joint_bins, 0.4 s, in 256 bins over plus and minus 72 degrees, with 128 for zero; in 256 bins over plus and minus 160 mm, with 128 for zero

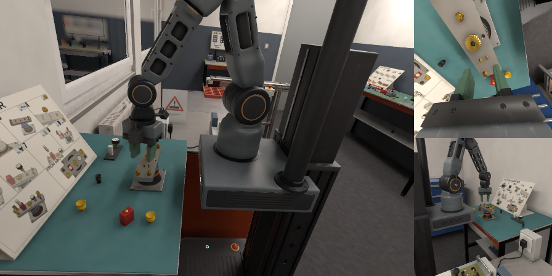R joints -13 11 138 0 30 120, 351 65 135, 0 0 -100, -96 30 -1, 39. Torso joints 552. Base. Camera 234 634 480, -10 -89 -44, -99 6 10

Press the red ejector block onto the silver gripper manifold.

111 135 119 127 130 90 116 128 128 128 128
